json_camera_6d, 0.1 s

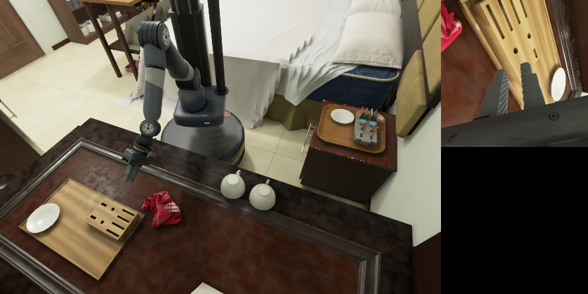R -367 129 924, -41 91 8, -42 -12 -90, 18. Base. Camera 996, -8 -65 -75
{"arm": {"position": [-0.367, 0.129, 0.924], "rotation": [0.807, 0.403, -0.433, -0.423, -0.118, -0.898], "gripper": 0.018}, "base": [0.000, 0.000, 0.000]}

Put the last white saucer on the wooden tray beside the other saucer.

{"arm": {"position": [-0.432, 0.148, 0.919], "rotation": [0.741, 0.468, -0.482, -0.473, -0.145, -0.869], "gripper": 0.018}, "base": [0.000, 0.000, 0.000]}
